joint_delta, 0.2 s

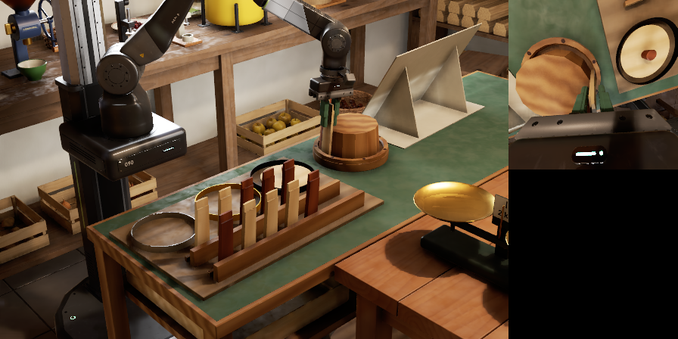R joints -47 50 71 -3 63 61, 498 366 123, -2 -8 -100, -21 -97 9, 19. Torso joints 496. Base. Camera 1838 -976 936, -70 56 -45, 64 77 -4

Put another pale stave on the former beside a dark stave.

R500500500500499501508 B500500500
